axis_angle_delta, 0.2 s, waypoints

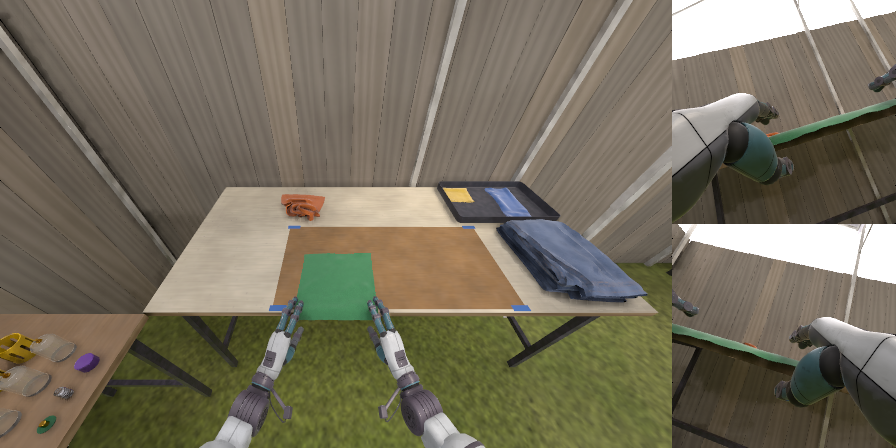R 455 -124 762, 76 39 -51, 56 0 83, 87, tips 21 48 154, 33 152 142, 6 158 148. L 454 127 761, 76 -39 -52, -56 0 -83, 87, tips 21 -48 153, 33 -153 142, 6 -159 148. Base. Head 0 42. Camera 118 0 1551, 74 0 -67, 0 -100 0

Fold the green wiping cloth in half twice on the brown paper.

right position: 0.9 -0.3 0.7; rotation: -0.64 -0.72 -0.28 0.1; gripper: 8.7; thumb: 0.0 0.1 -0.1; index: 0.0 0.0 0.0; middle: 0.0 0.0 0.0
left position: 1.0 0.3 0.8; rotation: -0.16 -0.95 0.28 0.1; gripper: 8.7; thumb: 0.0 0.0 0.0; index: 0.0 0.0 0.0; middle: 0.0 0.0 0.0
base: 0.0 0.0 0.0
head: 0.0 -0.1
